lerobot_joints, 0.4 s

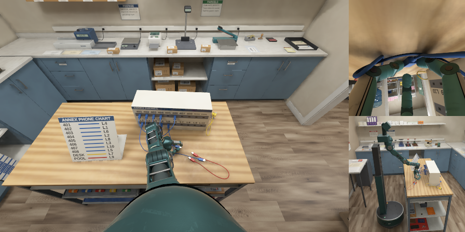R joints -15 37 37 -18 -102 51, 526 -25 22, 22 -69 -68, 86 -19 48, 26, tips 0 -15 154, 25 14 153, -18 10 153. Torso joints 842. Base. Head 0 50. Camera 107 0 833, 64 0 -77, 0 -100 0
{"j1.pos": -15.0, "j2.pos": 36.6, "j3.pos": 36.5, "j4.pos": -17.6, "j5.pos": -102.2, "j6.pos": 51.1, "grip.pos": 18, "thumb_x.pos": 0.0, "thumb_y.pos": -15.5, "thumb_z.pos": 153.7, "index_x.pos": 24.9, "index_y.pos": 14.3, "index_z.pos": 152.9, "middle_x.pos": -17.7, "middle_y.pos": 10.2, "middle_z.pos": 153.0, "t1.pos": 842.2, "forward.pos": 0.0, "left.pos": 0.0, "turn_left.pos": 0.0, "pan.pos": 0.0, "tilt.pos": 50.0}

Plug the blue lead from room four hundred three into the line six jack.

{"j1.pos": -14.9, "j2.pos": 36.5, "j3.pos": 36.1, "j4.pos": -19.3, "j5.pos": -101.0, "j6.pos": 49.9, "grip.pos": 18, "thumb_x.pos": 0.0, "thumb_y.pos": -16.1, "thumb_z.pos": 153.2, "index_x.pos": 24.4, "index_y.pos": 14.4, "index_z.pos": 152.6, "middle_x.pos": -17.5, "middle_y.pos": 10.2, "middle_z.pos": 152.9, "t1.pos": 842.2, "forward.pos": 0.0, "left.pos": 0.0, "turn_left.pos": 0.0, "pan.pos": 0.0, "tilt.pos": 50.0}
